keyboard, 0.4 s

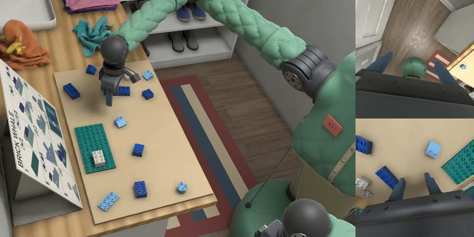R -80 1067 1058, 0 100 -1, -24 -1 -97, 50. L 343 893 398, 0 100 0, -65 0 76, 110. Camera 1134, 10 73 68, 99 -14 0

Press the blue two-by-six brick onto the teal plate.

R> d5 f2 w66 q16 L> s1
